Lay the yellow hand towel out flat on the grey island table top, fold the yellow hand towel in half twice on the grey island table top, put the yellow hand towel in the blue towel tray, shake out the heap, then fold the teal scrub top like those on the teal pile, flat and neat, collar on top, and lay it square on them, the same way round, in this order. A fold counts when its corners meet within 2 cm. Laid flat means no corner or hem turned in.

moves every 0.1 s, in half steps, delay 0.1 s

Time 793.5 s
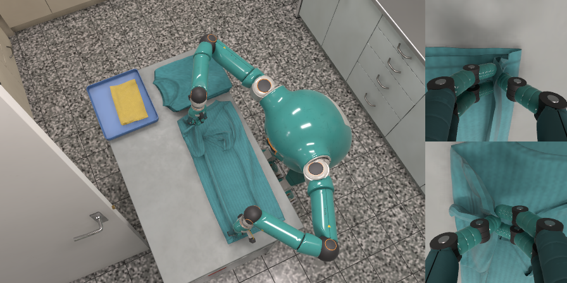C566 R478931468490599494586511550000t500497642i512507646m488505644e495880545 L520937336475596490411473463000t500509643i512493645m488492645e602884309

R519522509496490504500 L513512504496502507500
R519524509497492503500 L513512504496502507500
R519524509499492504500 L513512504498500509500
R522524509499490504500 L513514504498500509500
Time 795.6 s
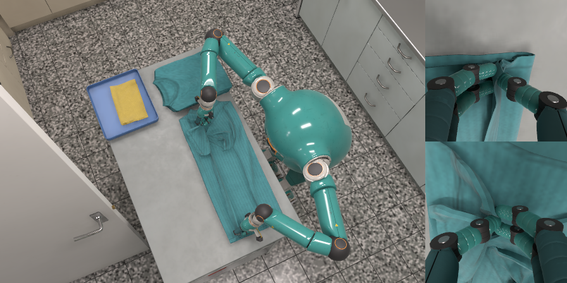C566 R485939471487599490579517558000t500497642i512507646m488505644e501880551 L524941337465593486414463465000t500509643i512493645m488492645e610883310

R511508502t500505498i500492497m500495498 L509504502t500494498i500503499m500504499
R510506504t500496501i500500499m500503500 L509506502t500502500i500497500m500497500
R509504505t500490503i500505501m500507502 L510504504t500508501i500492501m500493501
R506502505t500489503i500506500m500509502 L510504504t500508502i500493502m500493502
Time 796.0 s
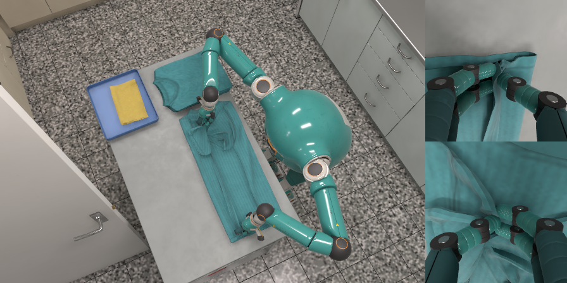C566 R487940472486598489579518558000t500496643i512508646m488505644e503880553 L526942338465593486414462465001t500509644i512491645m488491645e612883310

R506500505t500487503i500508501m500508502 L510502504t500510502i500492502m500492502
R506498503t500493501i500505500m500506501 L512502505t500506501m500494501
R506496503t500495500i500505500m500505500 L513502506t500505500i500493500m500493500
R506496505t500497500i500504500m500505500 L514502505i500493500m500493500
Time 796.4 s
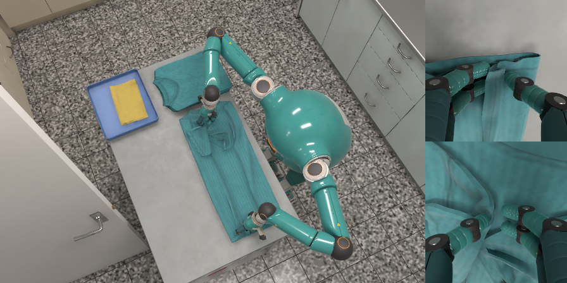C566 R489940472486598489579518558015t500483646i512515646m488514647e504879553 L528942339465592486414462465018t500519646i512485646m488484646e614882310

R506496505t500496500i500504500m500505500e503506506 L516502506t500503500i500491501m500491500
R507494504t500496500i500504500m500505500e502514504 L516502506t500503500i500490501m500490501
R509492505i500503500 L515498508t500503500i500490501m500490501
R507488504t500497500i500504500m500504500 L515496508t500504500i500489501m500490501
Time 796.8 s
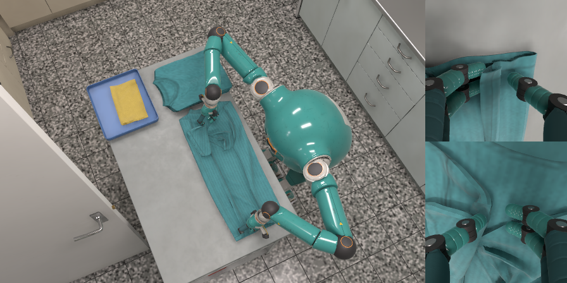C566 R490939474486598489579518558024t500479645i512520646m488520646e505881555 L531942340465592486414462465027t500523646i512479645m488479645e616882311

R506484503 L514492505i500490501m500490501
R503484503t500496500i500504500m500504500 L513488504500498497500t500504500i500490501m500490501
R488466511503504497500t500494500i500506500m500506500 L504466501502498491500t500503500i500492501
R470448516504508496500t500496500i500504500m500504500 L494444497506498487500t500505500i500497500m500497500e479488500
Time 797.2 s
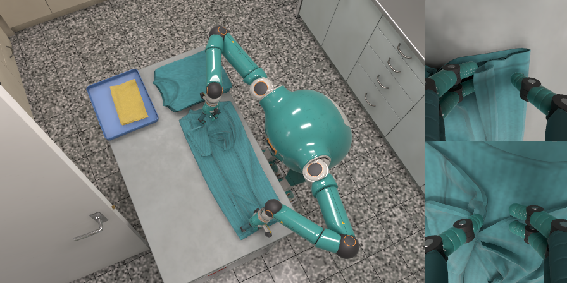C566 R491936474486598489579518558030t500476645i512523646m488523646e506879555 L534940341466593485414463465040t500526646i512469646m488470647e618881311

R461440519504510493500t500492500i500508500m500508500e493502496 L491434498506498484500i500502500m500502500
R461440522504512493500t500496500i500504500m500504500 L493432499508496483500t500505500i500501500m500501500
R461440522505512494500t500490500i500510500m500510500 L493434499508496483500t500504500
R464440519505510494500 L493438496506498484500
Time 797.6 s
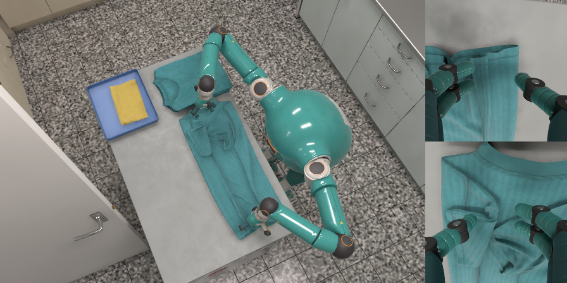C566 R483923479490599493585512552046t500468646i512531646m488531647e504880554 L533926341478597490411476461048t500532646i512467647m488467647e610878311

R476464511 L494464497504500490500
L497488500
R499498501
R501500501
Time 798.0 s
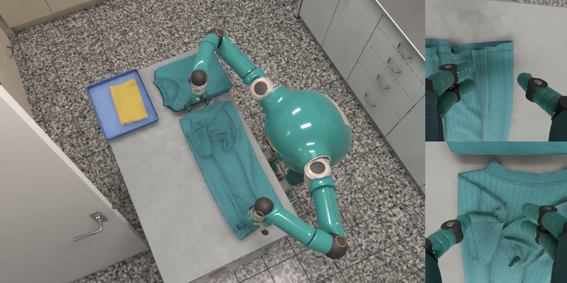C566 R479916481492600495587509549059t500461646i512537646m488537647e502881552 L532919341484598493410482460050t500534646i512467647m488467647e606878311

B499500501
B499500509
B497500523
L501500499 B495499539
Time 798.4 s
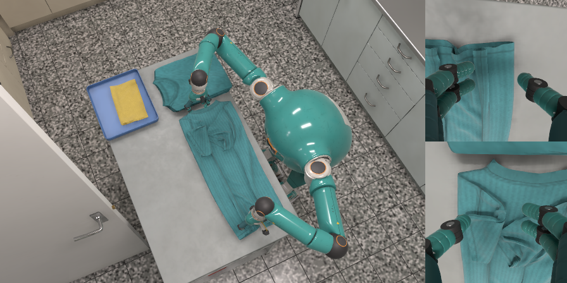C566 R479916479492600495586509551059t500461646i512537646m488538647e500880550 L535919340484598492411482459050t500534646i512467647m488467647e611878311

B493499553
B492499563
B492500569
B492499570
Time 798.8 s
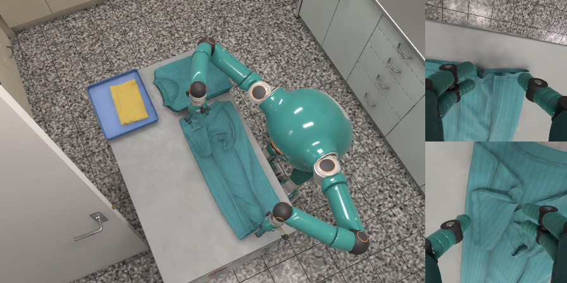C566 R478916460493600494576509564059t500461646i512537646m488538647e487880532 L557919332485598490419482444050t500534646i512467647m488467647e639878317

B492499567
B492499559
B494500548
B496500534
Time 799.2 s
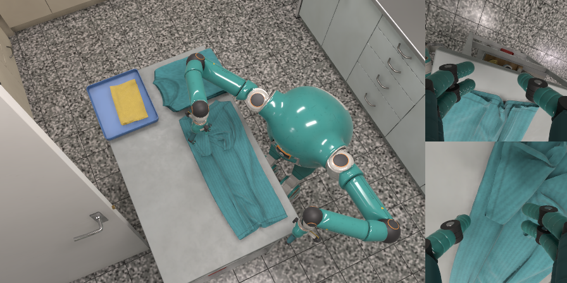C566 R482916439494600493563509577059t500461646i512537646m488538647e477880512 L583919327487598487431482430050t500534646i512467647m488467647e665878327

B498500518
hold
hold
hold
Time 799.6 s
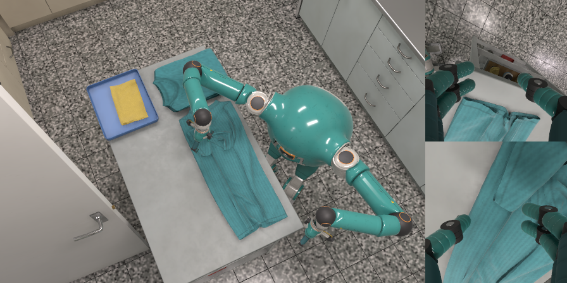C566 R483916433495600493559509580059t500461646i512537646m488538647e476880508 L590919327488598486434482427050t500534646i512467647m488467647e670878330

hold
R504500493500498500500 L499500501500498500500
R518502459500488500500 L489502512503486500500
R533504425503476500500t500501500i500499500m500499500 L479504524504474498500
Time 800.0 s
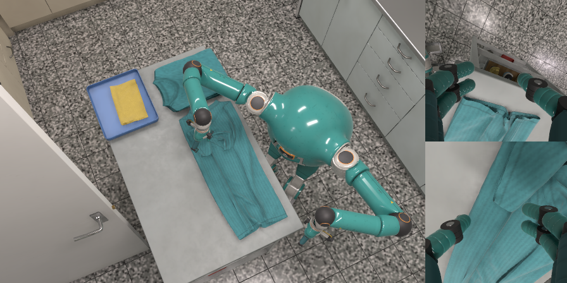C566 R484916432495600492558509581059t500461646i512537646m488538647e473883503 L589919327488598486436482426050t500534646i512467647m488467647e668878329

R541508405503470500500e463528374 L473506527506468500500
R542508400503470500500e482498383 L474504528506468500500
R543506404503470500500t500505500i500497500m500497500e495482393 L477502531506468500500
R543506404503470500500t500502500i500498500m500498500e503476398 L475502531506468500500
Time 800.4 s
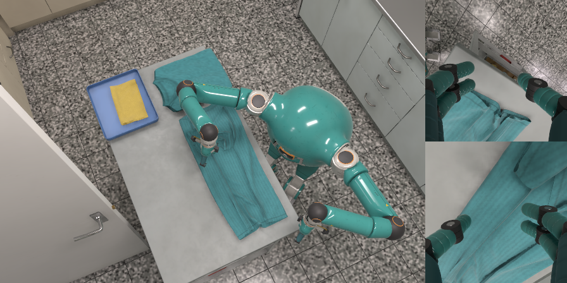C566 R493918412497600494539507592058t500462646i512537646m488537647e468885477 L584920333492599488454486412050t500534646i512467647m488467647e659878326

R539508403501472499500t500505500i500496500m500496500e511482399 L474506528507468498500
R540506402500472500500t500501500i500499500m500499500e518482400 L474504528507468498500
R540508402500470500500t500499500 L477504528506466500500
R543506402500470500500t500499500 L476502527506466500500t500499500i500501500
